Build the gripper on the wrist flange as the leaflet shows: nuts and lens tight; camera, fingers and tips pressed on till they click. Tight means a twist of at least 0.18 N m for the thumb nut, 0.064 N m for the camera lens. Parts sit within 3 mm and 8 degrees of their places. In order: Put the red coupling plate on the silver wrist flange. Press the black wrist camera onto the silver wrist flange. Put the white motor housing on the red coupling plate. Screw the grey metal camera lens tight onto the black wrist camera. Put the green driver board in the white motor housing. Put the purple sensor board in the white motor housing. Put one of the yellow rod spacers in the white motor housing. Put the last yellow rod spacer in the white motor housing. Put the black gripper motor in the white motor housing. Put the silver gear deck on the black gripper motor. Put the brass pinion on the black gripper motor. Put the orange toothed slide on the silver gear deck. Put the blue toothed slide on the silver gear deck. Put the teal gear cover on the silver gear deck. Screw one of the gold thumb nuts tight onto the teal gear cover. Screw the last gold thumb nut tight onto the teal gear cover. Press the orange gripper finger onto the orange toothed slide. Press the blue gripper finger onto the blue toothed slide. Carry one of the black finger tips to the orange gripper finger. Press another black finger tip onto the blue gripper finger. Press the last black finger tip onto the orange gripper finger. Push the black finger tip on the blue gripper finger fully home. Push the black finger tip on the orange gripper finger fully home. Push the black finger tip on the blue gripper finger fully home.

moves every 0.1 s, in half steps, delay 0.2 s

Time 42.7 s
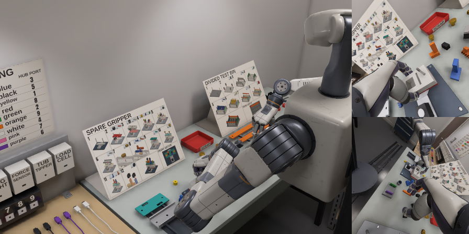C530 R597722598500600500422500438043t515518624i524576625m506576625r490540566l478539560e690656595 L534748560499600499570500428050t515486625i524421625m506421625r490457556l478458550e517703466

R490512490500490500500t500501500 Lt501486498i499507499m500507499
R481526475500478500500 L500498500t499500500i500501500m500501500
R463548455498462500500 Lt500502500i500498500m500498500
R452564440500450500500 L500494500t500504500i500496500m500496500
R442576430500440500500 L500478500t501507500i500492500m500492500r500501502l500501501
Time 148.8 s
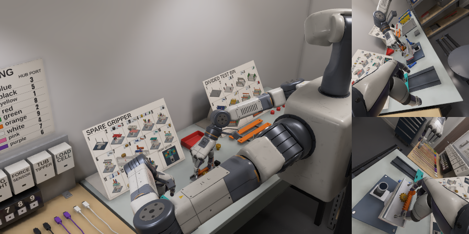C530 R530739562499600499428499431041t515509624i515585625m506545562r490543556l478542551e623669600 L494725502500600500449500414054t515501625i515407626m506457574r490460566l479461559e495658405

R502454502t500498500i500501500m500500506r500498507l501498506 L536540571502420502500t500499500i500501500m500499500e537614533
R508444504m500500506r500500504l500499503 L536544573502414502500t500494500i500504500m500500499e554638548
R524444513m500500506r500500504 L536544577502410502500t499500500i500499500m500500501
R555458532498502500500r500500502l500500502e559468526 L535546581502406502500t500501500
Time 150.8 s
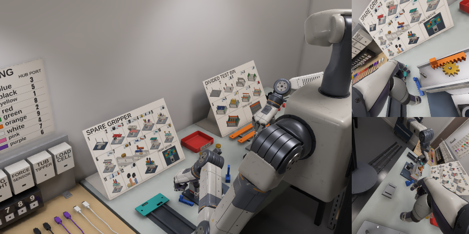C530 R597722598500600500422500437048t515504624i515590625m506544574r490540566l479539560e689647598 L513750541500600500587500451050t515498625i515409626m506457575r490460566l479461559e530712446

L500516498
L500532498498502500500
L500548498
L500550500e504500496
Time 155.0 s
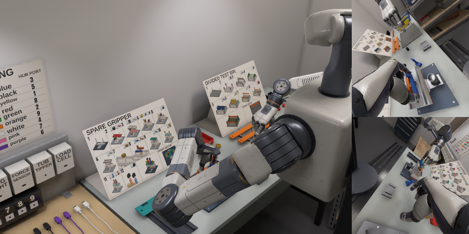C530 R597722598500600500422500437048t515504624i515590625m506544574r490540566l479539560e688647598 L535733556499600500434500425038t515490624i515418625m506455563r490457556l478458551e502691459

L502506500500504500500
hold
hold
hold
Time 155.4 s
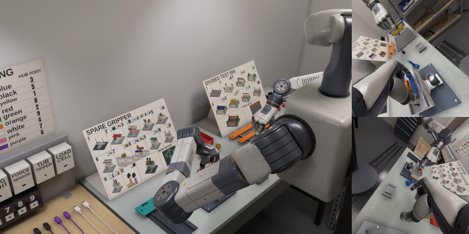C530 R597722598500600500422500437048t515504624i515590625m506544574r490540566l479539560e688647598 L537734556499600500428500431038t515490624i515418625m506455563r490457556l478458551e502691462

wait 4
L498504500498498498500
L498508498
L498510498498498498500
L500508498498498498500
L500508500
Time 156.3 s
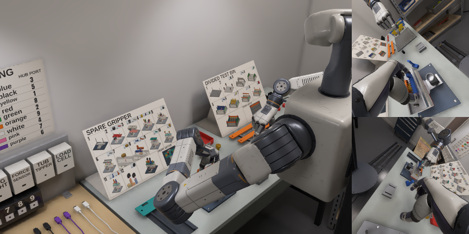C530 R597722598500600500422500437048t515504624i515590625m506544574r490540566l479539560e688647598 L536735556500600500428500430038t515490624i515418625m506455563r490457556l478458551e502691462

L500508500
L500508502
L500508500
hold
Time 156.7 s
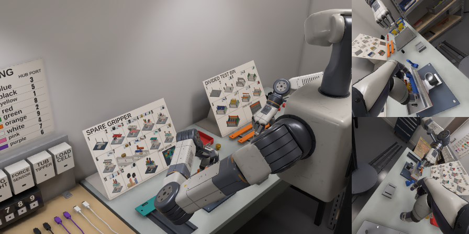C530 R597722598500600500422500437048t515504624i515590625m506544574r490540566l479539560e688647598 L536737556501600499429500430038t515490624i515418625m506455563r490457556l478458551e503692462

L500504500
hold
hold
hold
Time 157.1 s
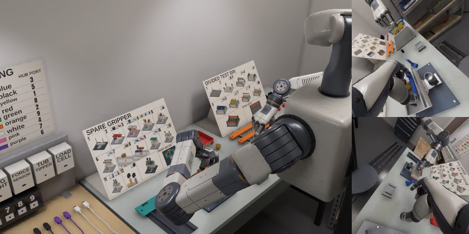C530 R597722598500600500422500437048t515504624i515590625m506544574r490540566l479539560e688647598 L536738556501600499429500430038t514490624i515418625m506455563r490457556l478458551e503692462

L500504500
L500506500
L500508500
L500508500
hold
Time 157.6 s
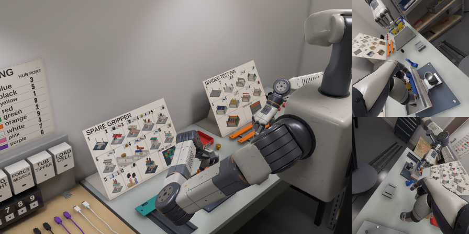C530 R597722598500600500422500437048t515504624i515590625m506544574r490540566l479539560e688647598 L536738556501600499429500430038t514490624i515418625m506455563r490457556l478458551e503692462

Lt503482498
hold
hold
Lt502491500i501509500
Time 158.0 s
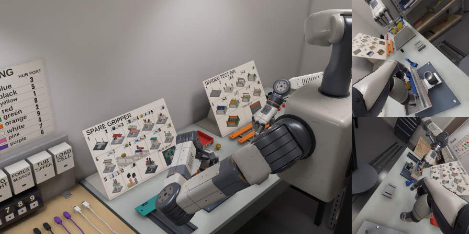C530 R597722598500600500422500437048t515504624i515590625m506544574r490540566l479539560e688647598 L536739556501600499429500430038t514490624i515418625m506455563r490457556l478458551e504692462

L502498498t499500500i500501500
L502496498t500502500i500498500
L500492498t500504500i500496500
L500474500t501506500i500494500m500501503r500501502l500501501
L500454500t502506500i500494500m500500506r500504503l501503503
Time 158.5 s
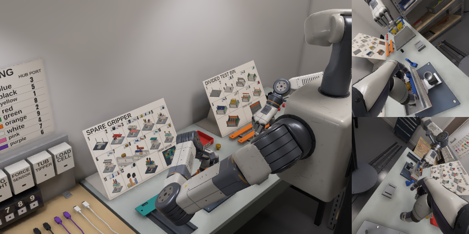C530 R597722598500600500422500437048t515504624i515590625m506544574r490540566l479539560e688647598 L536739556501600499429500430041t513491624i515416625m506455563r490457556l478458551e504692462

L500440500m500502507r500501505l501502505
L500442500t501501500i500499500m500500506r500501504
L500460500t500499500m500500505r500500507l500500502
Lm500499504r500501505l500499503
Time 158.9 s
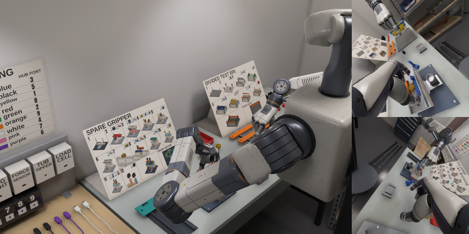C530 R597722598500600500422500437048t515504624i515590625m506544574r490540566l479539560e688647598 L536732556501600499429500430049t515497624i515409626m506456568r490460559l479461554e502690462

Lt500499500
Lr500500502l500500503
L500500500
Li501500500m500500501
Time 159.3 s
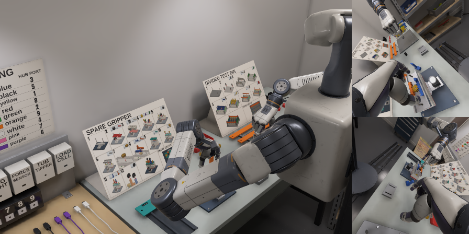C530 R597722598500600500422500437048t515504624i515590625m506544574r490540566l479539560e688647598 L536727556501600499429500430049t515497624i515409626m506456574r490460565l478460557e500689462

Lt500504501i503496501m500500512
Lt500509500i506490500m499486535
Lt500513499i506487499m499463547
Lt501512498i506489498m500442537
Lm501455517
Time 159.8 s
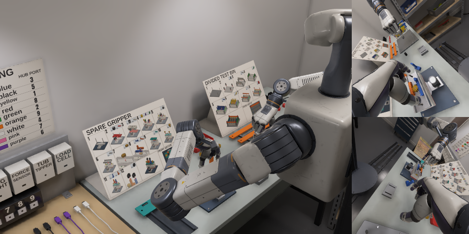C530 R597722598500600500422500437048t515504624i515590625m506544574r490540566l479539560e688647598 L536727556501600499429500430055t515501625i517405626m506456588r490460566l478461559e501689463

Lm501473502
Li501500500m501488499
hold
hold
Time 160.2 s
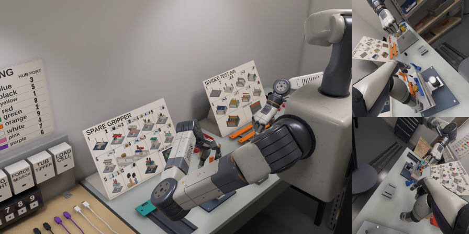C530 R597722598500600500422500437048t515504624i515590625m506544574r490540566l479539560e688647598 L536727556501600499429500430096t515512623i523394624m506400625r490460566l478461559e501689463

L484502495500490500500t500491501i500504501m500506500
L466502489500476500500t500483501i500511501m500513500
L439506476500452500500i500514501m500513500
L419508467500434500500t499494500i500512500m500512500
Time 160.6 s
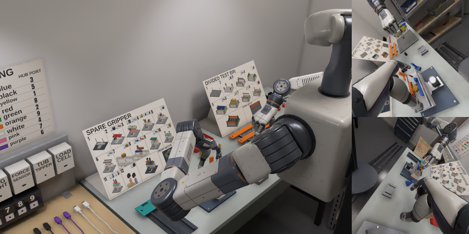C530 R597722598500600500422500437048t515504624i515590625m506544574r490540566l479539560e688647598 L536727556501600499430500429096t516511623i524395625m506395625r490460566l478461559e500689462

L403518461500422502500t499496500i500504499m500506500
L397528461502418502500i500503499m500504500
L395544461500416502500t500493500i500501500m500501500r500500499
L395556461500416502500t500499500i500502500m500501500r499500500
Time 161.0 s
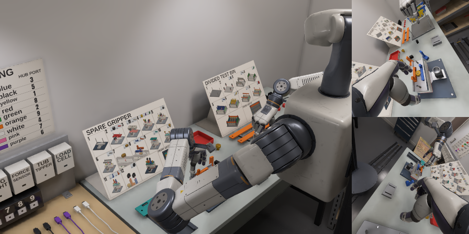C530 R597722598500600500422500437048t515504624i515590625m506544574r490540566l479539560e688647598 L522729551502600499462500408072t515497624i524410625m506410625r490460566l478461559e499689449

L395562461500416502500r499500500
L395564461500416502500i500501500r500500501
L397562461500416502500r501500500
L405558463498422504500
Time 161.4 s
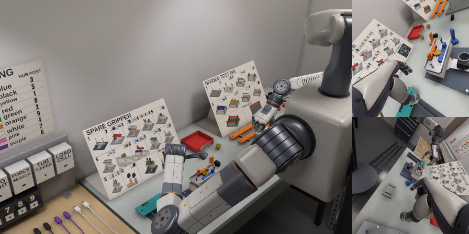C530 R597722598500600500422500437048t515504624i515590625m506544574r490540566l479539560e688647598 L502738543501600500516500401066t515493624i524412625m506412625r490460566l478461559e503692437

L425548472498438504500
L447534480498456502500
L472520491500476502500
L490512496
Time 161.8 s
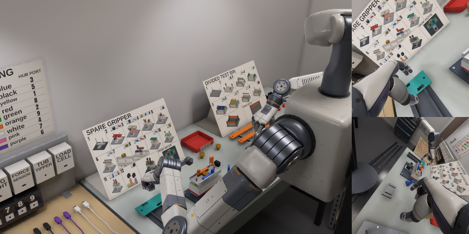C530 R597722598500600500422500437048t515504624i515590625m506544574r490540566l479539560e688647598 L484749536500600500561500421067t515494624i524412625m506412625r491460566l478461559e509698434

L500506500
hold
hold
hold
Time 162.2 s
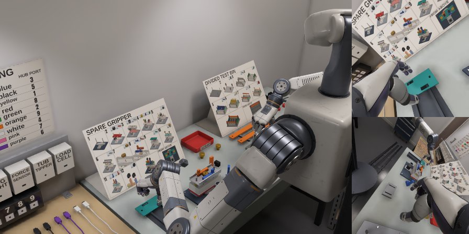C530 R597722598500600500422500437048t515504624i515590625m506544574r490540566l479539560e688647598 L480752535499600500569500428067t515494624i524412625m506412625r491460566l478461559e511700435

hold
L500510500
L500522500
L502532500
L502532500
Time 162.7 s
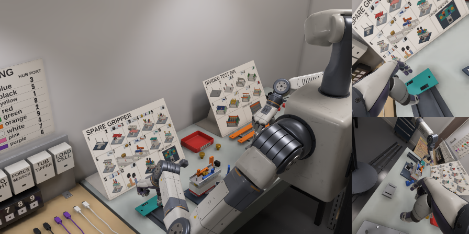C530 R597722598500600500422500437048t515504624i515590625m506544574r490540566l479539560e688647598 L480753535499600500569500428067t515494624i524412625m506412625r491460566l478461559e511700435

L500524500
L500514500
L500506500
hold
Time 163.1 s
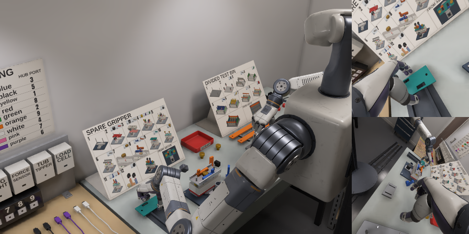C530 R597722598500600500422500437048t515504624i515590625m506544574r490540566l479539560e688647598 L480758535499600500569500428067t515494624i524412625m506412625r491460566l478461559e513701436

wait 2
Lt500494500i500506500m500505500
hold
Li500506500m500505500
Lt500496500i500505500m500505500
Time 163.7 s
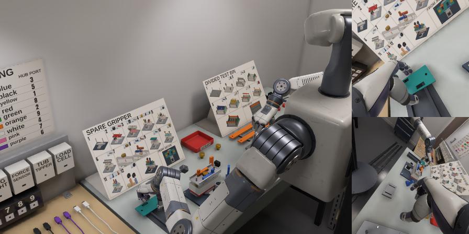C530 R597722598500600500422500437048t515504624i515590625m506544574r490540566l479539560e688647598 L480758535499600500569500428065t515493624i524413625m506413625r491460566l478461559e513702436

Lt500496500i500505500m500505500
Lt500501500i500500501m500505500
Lt500499500i500501500m500500501
Lt501493500i500503500m500501500r499500499
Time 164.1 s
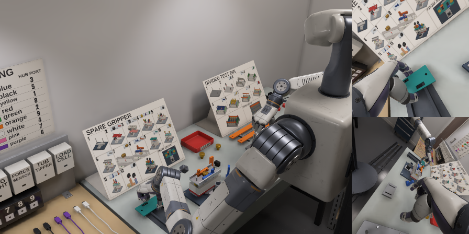C530 R597722598500600500422500437048t515504624i515590625m506544574r490540566l479539560e688647598 L480758535499600500569500428054t515488624i524420625m506419625r491460566l478461559e513702436

Lt501487499i500506499m500504499r500500497l501500498
Lt501484498i499507499m500507498
L500492500r500500497l501499497
L500476500t501485498i499509499m500508498r500500497
L510454506l500500498
L530438515r500500497l500500498
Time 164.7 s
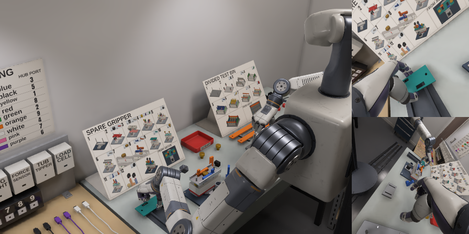C530 R597722598500600500422500437048t515504624i515590625m506544574r490540566l479539560e688647598 L481758535499600500569500428051t515487624i523420625m506420625r490460563l479460557e513702436

L557424528m500507499r500500497l500500498
L583416539
L601414547t500485498r500499497l500499498e508512552
L606418551
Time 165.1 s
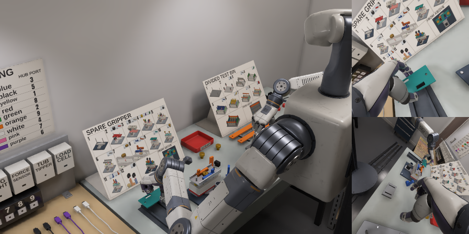C530 R597722598500600500422500437048t515504624i515590625m506544574r490540566l479539560e688647598 L485748537499600500569500428051t515487624i524421625m506420625r490460560l479460554e513701437

L612432556
L622454558r499499499l500499498
L626478560
L624492558e551522580
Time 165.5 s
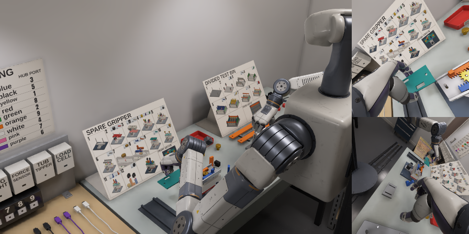C530 R597722598500600500422500437048t515504624i515590625m506544574r490540566l479539560e688647598 L505732547499600500569501428051t514487624i524421625m507420625r491459557l478459552e515704448

L600502549t501485498r500499499
L573508534
L541512519
L518512507
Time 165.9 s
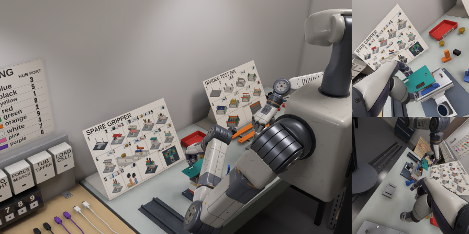C530 R597722598500600500422500437048t515504624i515590625m506544574r490540566l479539560e688647598 L528729557499600500569501428051t514487624i524421625m507420625r490458556l478458551e525708463

hold
hold
hold
L500500500
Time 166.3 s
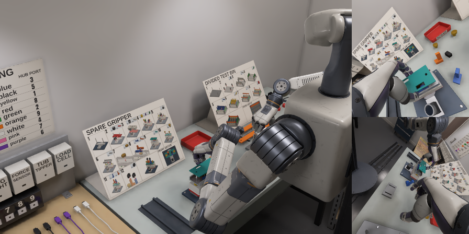C530 R597722598500600500422500437048t515504624i515590625m506544574r490540566l479539560e688647598 L533731559499600500569500428051t514487624i524421625m507420625r490458556l478458551e528709465

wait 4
L500504500
L500508500502498500500
L502510500
L502510500
L502510500
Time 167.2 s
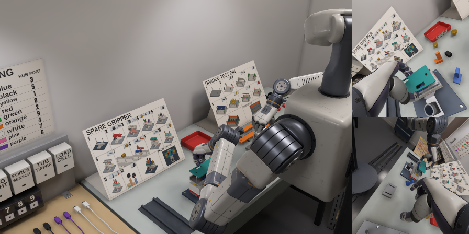C530 R597722598500600500422500437048t515504624i515590625m506544574r490540566l479539560e688647598 L533732559499600500570500428051t514487624i524421625m507420625r490458556l478458551e528710465

L500510500
L500510500
L500508500t502485498r500499500
L500506500
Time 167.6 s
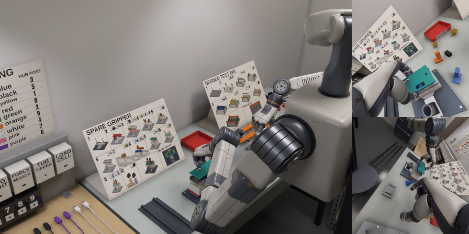C530 R597722598500600500422500437048t515504624i515590625m506544574r490540566l479539560e688647598 L533734560499600501570501429051t514487624i524421625m507420625r490458556l478458551e529710464

hold
hold
hold
L500504500
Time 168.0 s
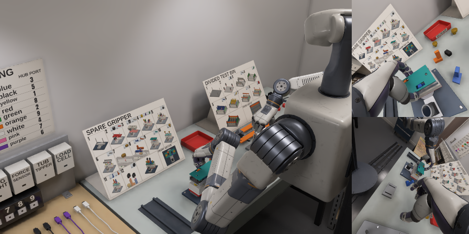C530 R597722598500600500422500437048t515504624i515590625m506544574r490540566l479539560e688647598 L533735560499600501570501429051t515487624i524421625m507420625r490457556l478458551e529710464

L500508500
L500510500
L500510500
L500506498
L500504498
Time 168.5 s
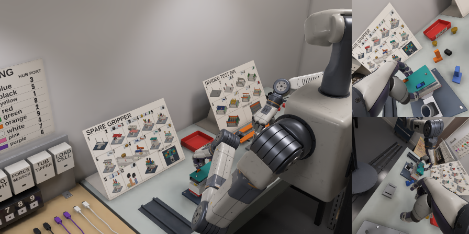C530 R597722598500600500422500437048t515504624i515590625m506544574r490540566l479539560e688647598 L533737560499600501570501429051t515487624i524421625m507420625r490457556l478458551e530710464

L500500500
L500502504
hold
L500504500
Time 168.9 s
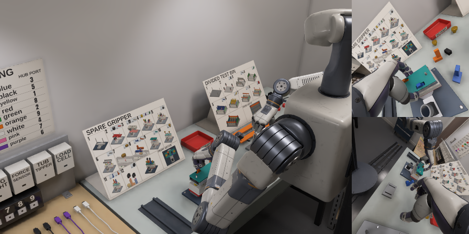C530 R597722598500600500422500437048t515504624i515590625m506544574r490540566l479539560e688647598 L533738559499600501570501429051t515487624i524421625m507420625r490457556l478458551e530711463

hold
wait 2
Ri500501500m500500501
Rt500496501i502505501m499500512
Rt500490500i505510500m498514535
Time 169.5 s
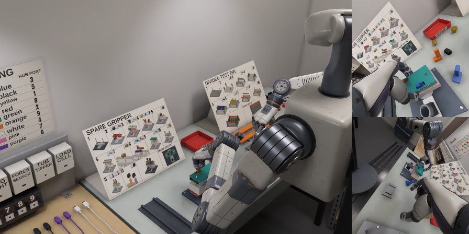C530 R597722598500600500422500437048t515504624i515590625m506544574r490540566l479539560e688647598 L533738560499600501570501428051t515487624i524421625m507420625r490457556l478458551e530711463

Rt500487499i506512499m499537547
Rt500488498i507510499m501558538
Ri504506499m502545517
Rm501527502
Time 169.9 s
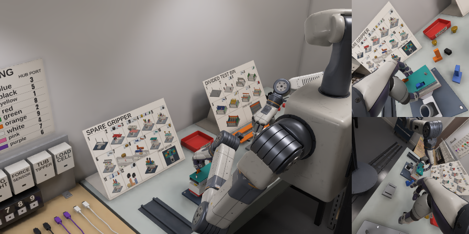C530 R597722598500600500422500437076t515493624i520601625m505565617r490540566l479539560e688647598 L533738560499600501570501429051t515487624i524421625m507420625r490457556l478458551e530711463

Rm500512499
hold
R492506506500502500500t500511501i500488501m500488500 Lt500492500i500504500m500504500
R479514517500506500500m500488500 L500500500t500501500i500501500m500501500
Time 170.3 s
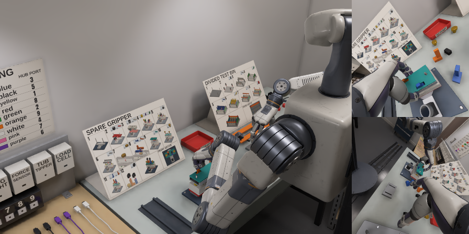C530 R597722598500600500422500437096t515488623i523605624m506605625r490540566l479539560e688647598 L533738560499600501570501429051t515487624i524421625m507420625r490457556l478458551e530711463

R457530537500514500500t500515501i500488500m500489500 L500498500t500502500i500498500m500498500
R432544558500522500500t500512500i500490500m500488500e433530526 Lt500504500i500496500m500496500
R414556573500526500500t500513500i500489500m500488500e415536529 L500488502t500507500i500492500m500492500r500501502l500501501
R405560581502528500500t500513500i500489500m500488500 L500472502t500506500r500500504l501503503
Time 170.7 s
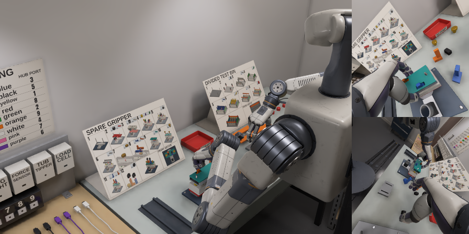C530 R592725602500600500419500442076t515501624i523592625m506593626r490540566l479539560e685649600 L533738559499600501570501429055t515489624i524419625m507419626r490457556l478458551e530711463

R403562581502528500500t500512500i500489500m500489500 L494456494500504500500t500503500r500501504l500501504
R403562579502530500500i500496500m500495500 L487452480500514500500i500499500m500499500r500502507l500501503
R405560579502530500500t500502500i500495500m500495500 L468460453498532500500r500502505l500501506e442478446
R405560577502530500500t500498500i500499500m500499500 L447472420498554500500r500501504e413460395
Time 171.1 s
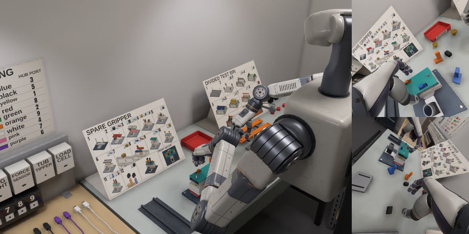C530 R574737617500600499410500457047t515516624i523578626m506578626r490540566l479539560e668657605 L533732559499600501569501427068t515494624i524412625m507412626r490458560l478460554e529710464

R416552569502526500500t500502499i500496499m500496499r500500499 L429484396498570500500r500500502e395438353
R434542550502520500500t500502500i500498500m500499500r499500500 L424488383500578498500
R461526533t500506499i500496499m500497499r500500499l500500499 L424486379500582498500r500500501
R485516516502506502500t500499500i500501500m501500500r500500501l500499500 L426484380500582498500
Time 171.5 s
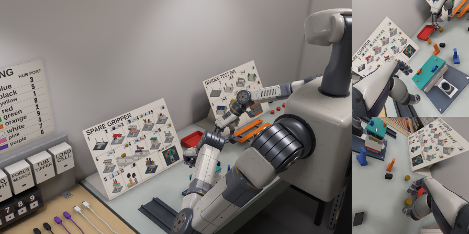C530 R557747631501600499403500474041t515518624i523574625m506574625r490540566l479539560e647666604 L523727544499600500539500408067t515494624i524412626m507412626r490460565l478461559e515704448

R498508506502502502500t500500501i500501500r501500500 L426484382500582498500
R502504502t500498501l500500501 L426486386500578498500
Rm500501500 L422486387500576498500
Rr499500500 L422486389500576498500
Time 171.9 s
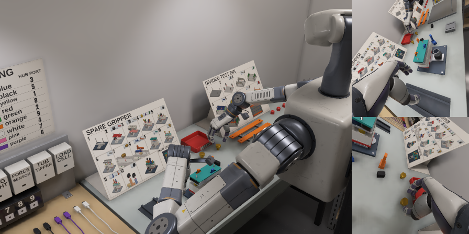C530 R554750634500600500402500478040t515519624i523574625m507573625r490540566l479539560e640669603 L509725522499600500486499401067t515494624i524412626m507412626r490460566l478461559e499681419

L429488400500570498500
L447490420500556498500
L468494451500536498500
L485498475500518498500
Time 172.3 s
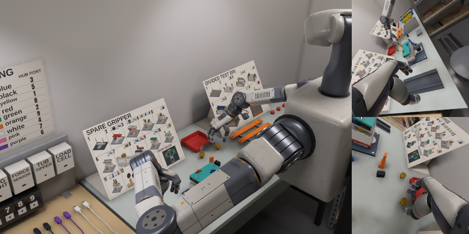C530 R554750634500600500402500478041t515519625i523574625m507574625r490540566l479539560e640669603 L495722502499600500443500418067t515494624i524412626m507412626r490460566l478461559e496663406

L494500492
hold
hold
hold
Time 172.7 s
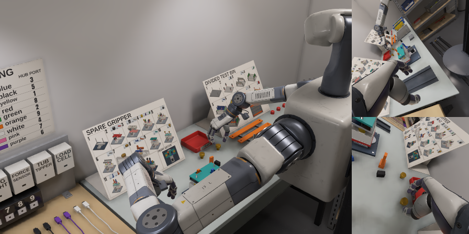C530 R554750634500600500402500478041t515519625i523574625m507574625r490540566l479539560e640669603 L492722498500600501434501425067t515494624i524412626m507412626r490460566l478461559e496661405

hold
hold
L498502500
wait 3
R500510500
R498522498
R498530498
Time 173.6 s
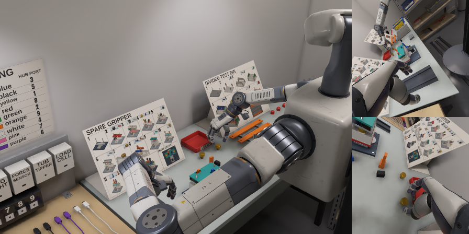C530 R554750634500600500402500478041t515519625i523574625m507574625r490540566l479539560e640669603 L492722497500600500434500425067t515494624i524412626m507412626r490460566l478461559e496661405

R498528500
R500522500
R500514500
R500506500
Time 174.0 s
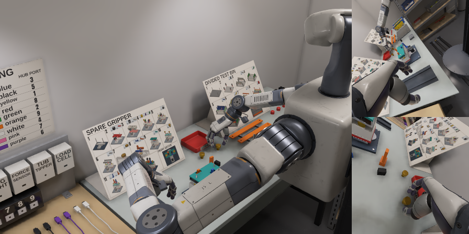C530 R554755634500600500402500478041t515519625i523574625m507574625r490540566l479539560e638672601 L492722498500600500434500425067t515494624i524412626m507412626r490460566l478461559e496661405

hold
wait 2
Rt500506499i500495500m500496500
hold
Rt500506500m500496500
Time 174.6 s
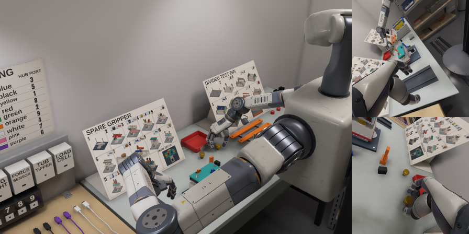C530 R554757634500600500402500478041t515519625i523574625m507574625r490540566l479539560e637673601 L492722497500600500434500425067t515494624i524412626m507412626r490460566l478461559e496661405

Ri500495500m500496500
Rt500503500m500496500
Rt500504500i500495500m500496500
Rt500504500i500495500m500496500
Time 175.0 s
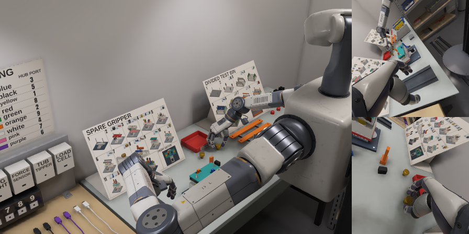C530 R554757634500600500402500478029t515525624i523569625m507570625r490540566l479539560e637673601 L492722497500600500434500425067t515494624i524412626m507412626r490460566l478461559e496661405

Rt500504500i500495500m500496500
Rt500499500i500495500m500496500
Ri500501500m500495500
Rt500506498i500498499m500499499l500500499
